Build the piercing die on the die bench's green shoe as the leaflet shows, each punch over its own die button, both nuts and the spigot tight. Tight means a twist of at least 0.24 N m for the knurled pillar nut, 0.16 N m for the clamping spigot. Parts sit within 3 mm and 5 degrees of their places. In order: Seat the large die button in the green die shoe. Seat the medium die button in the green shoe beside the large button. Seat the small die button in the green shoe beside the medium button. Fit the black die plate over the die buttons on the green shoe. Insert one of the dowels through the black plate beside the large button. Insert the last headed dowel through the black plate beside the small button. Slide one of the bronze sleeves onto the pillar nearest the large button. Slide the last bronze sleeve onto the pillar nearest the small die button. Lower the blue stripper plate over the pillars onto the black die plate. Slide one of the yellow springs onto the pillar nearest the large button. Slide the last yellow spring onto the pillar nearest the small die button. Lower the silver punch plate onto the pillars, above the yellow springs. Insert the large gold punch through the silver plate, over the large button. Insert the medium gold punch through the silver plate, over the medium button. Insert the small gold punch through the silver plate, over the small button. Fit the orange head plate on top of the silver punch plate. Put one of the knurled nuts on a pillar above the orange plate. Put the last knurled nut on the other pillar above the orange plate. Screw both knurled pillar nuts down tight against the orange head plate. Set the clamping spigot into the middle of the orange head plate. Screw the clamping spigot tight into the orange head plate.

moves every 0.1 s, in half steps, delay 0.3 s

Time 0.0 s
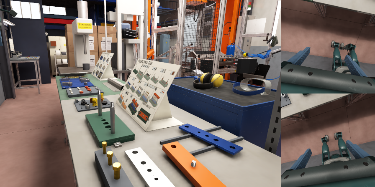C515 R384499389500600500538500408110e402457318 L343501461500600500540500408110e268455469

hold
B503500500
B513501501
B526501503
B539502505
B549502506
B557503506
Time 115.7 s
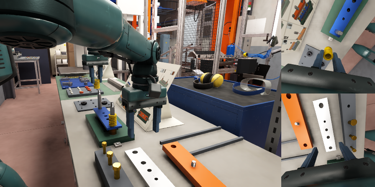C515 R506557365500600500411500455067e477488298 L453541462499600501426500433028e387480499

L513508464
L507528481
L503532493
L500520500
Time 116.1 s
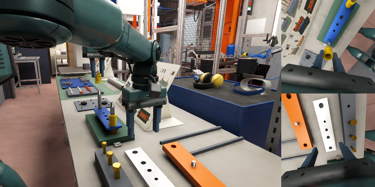C515 R506557365500600500411500455067e477488298 L458534448499600501426500433028e396474491

L500506500
hold
L500500500
L500502500
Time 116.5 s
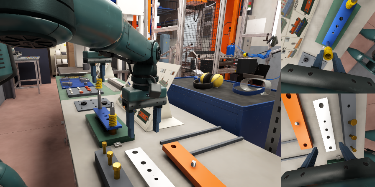C515 R506557365500600500411500455067e477488298 L459539447500600500426500433028e399476490

L500510500
L500518500
L500524500
L501524502
L501526502
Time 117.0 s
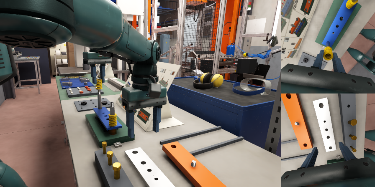C515 R506557365500600500411500455067e477488298 L459540447500600500426500433028e399477490

L500526500
L500528500
L500532500
L500548500
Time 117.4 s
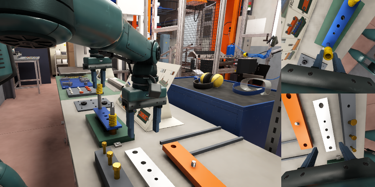C515 R506557365500600500411500455067e477488298 L459545447500600500426500433028e400479491

L500560500
L500558500
L498546501
L500530500
